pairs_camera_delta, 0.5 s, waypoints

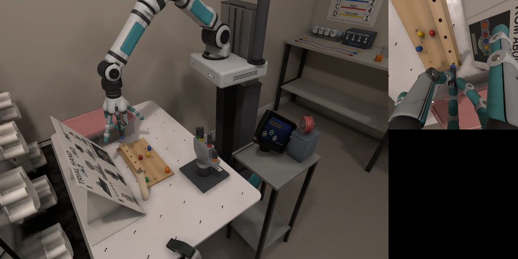R -324 -12 1039, -2 83 56, -82 -33 46, 11, tips 0 -13 145, 101 -33 139, 7 10 146, -9 12 146, -102 -33 138. Base. Camera 743, -3 -80 -60

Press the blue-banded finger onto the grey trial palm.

position x=+57 y=-48 z=-73 rotation rx=-10.6 ry=-17.0 rz=+2.5 grip=-2 thumb thumb_x=+0 thumb_y=+26 thumb_z=-20 index index_x=-1 index_y=+0 index_z=+1 middle middle_x=-15 middle_y=-20 middle_z=-18 ring ring_x=+15 ring_y=-21 ring_z=-17 little little_x=+13 little_y=+4 little_z=+6 | base forward=+0 left=+0 turn_left=+0.0
